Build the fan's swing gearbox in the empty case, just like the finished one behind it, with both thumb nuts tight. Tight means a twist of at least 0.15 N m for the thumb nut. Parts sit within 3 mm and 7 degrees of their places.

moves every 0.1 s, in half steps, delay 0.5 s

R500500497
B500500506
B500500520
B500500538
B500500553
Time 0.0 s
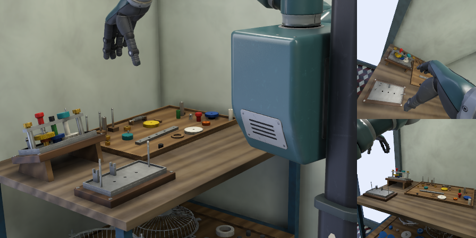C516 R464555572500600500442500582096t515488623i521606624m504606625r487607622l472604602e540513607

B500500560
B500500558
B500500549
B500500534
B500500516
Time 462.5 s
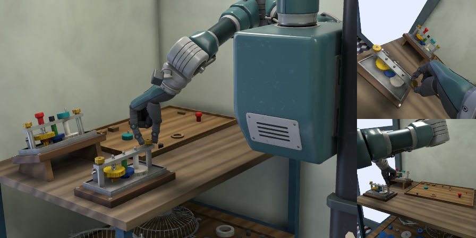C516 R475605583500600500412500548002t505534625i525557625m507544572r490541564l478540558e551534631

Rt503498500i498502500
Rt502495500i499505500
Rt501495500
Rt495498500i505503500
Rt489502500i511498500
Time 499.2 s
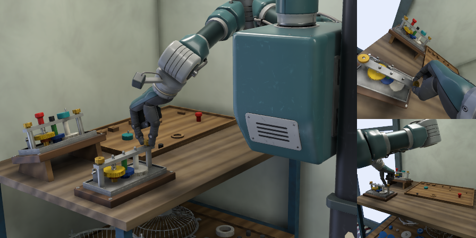C516 R474606582500600500431500572004t510533623i517558625m507545563r489543555l477542551e541535627

R503498500501504499500
R500500497500500500500
hold
R507500498t501532481i508462475
Rt498523486i507468478
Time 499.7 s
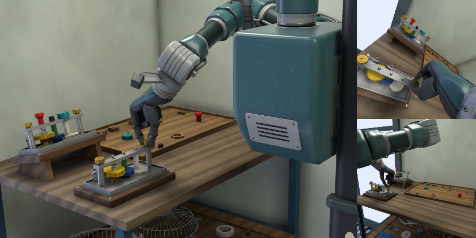C516 R474606582500600500433500574004t511533623i517558625m507545563r489543555l477542551e540535627

hold
Rt498522487
Rt497515492i505475485m499499502r500499502l501499501
Rt494494502i500497498m499498506r501498506l501499503
Rt492474506i498518502m499500507r501496507l502496506
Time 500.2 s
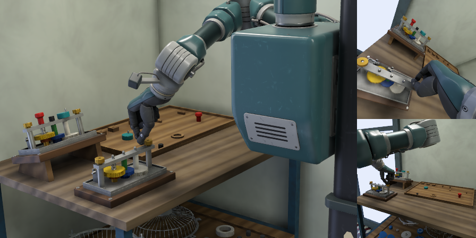C516 R473606582499600500433499574000t523549618i517550622m507545563r489543555l477542551e540535627

Rt493471506i498523502m500499509r500498507l501498504
Rt494473505i498524502
Rt497486501r500501504l500500502
Rt499496500i500503500m500500502r500500502
Rt499500500i500497500
Rl500500502
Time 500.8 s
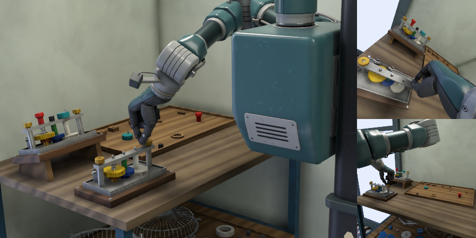C516 R474606581499600500433499574000t520539622i516558624m506544569r490540562l479539555e540535627

Rt500501500
hold
hold
hold
hold
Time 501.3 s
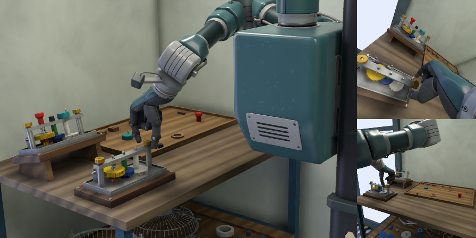C516 R475606582500600500433500574025t515519625i515575625m506543574r490540566l479539558e540535627

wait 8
R500500497500494500500
R500500497500488500500
R500500497500484500500
R500500497500484500500
R500500497501484501500
R500498497501484501500
R500498497500484500500
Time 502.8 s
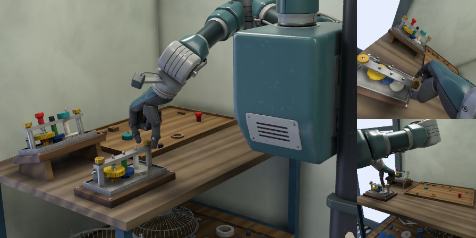C516 R474606582500600500431500572024t515520625i515574625m506543574r490540566l479539559e540535627

R500498497500486500500
R500500497500486500500
R500500497500484500500
R500498497500484500500
R500498497500486500500
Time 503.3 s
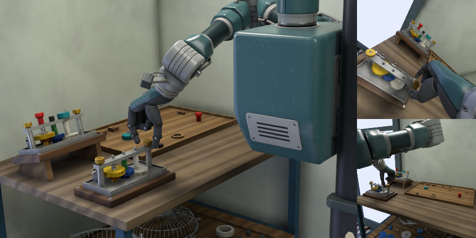C516 R474606582499600500421499561024t515520625i515574625m506543574r490540566l479539559e545535629

R500500497500492500500
hold
hold
hold
hold
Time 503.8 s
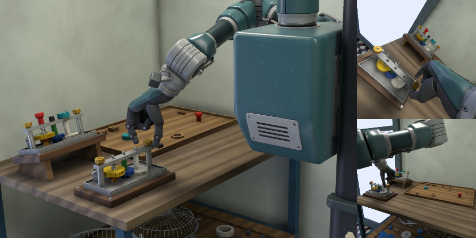C516 R474606582500600500413499549024t515520625i515574625m506543574r490540566l479539559e549535630

hold
hold
hold
R501498499
R503500500
R504500501
R506500502
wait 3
Rt500505500i500495500
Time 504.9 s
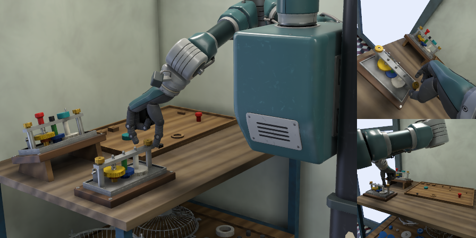C516 R474606582499600500412499547024t515520625i515574625m506543574r490540566l479539559e550535631

R503498497
Rt500505500
Rt500505500i500495500
Rt500505500i500495500
Rt500505500i500495500
Rt500505500i500495500
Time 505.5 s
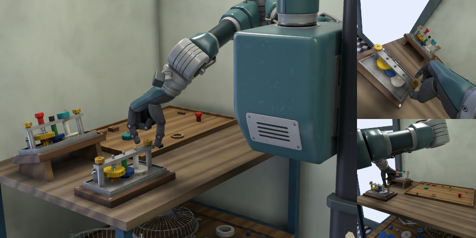C516 R475606583500600500412500547023t515520625i515573625m506543574r490540566l479539559e551536631

Rt500505500i500495500
Rt500500499i500495500
Rt501506498i501494498
Rt502518494i503483494m500500497r500501498l500500498
Rt503529489i505474488r500500497l501500497
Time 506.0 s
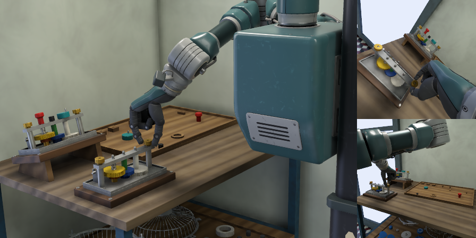C516 R475606583500600500412499547011t515528625i515565625m506543574r490540566l479539559e551535631

Rt503531487i505472487m500500497
Rm500500497r500500497l501501497
Rm500500497r500500497
Ri505472487m500500497l500501498
Rm500500497r500500497l500500498
hold
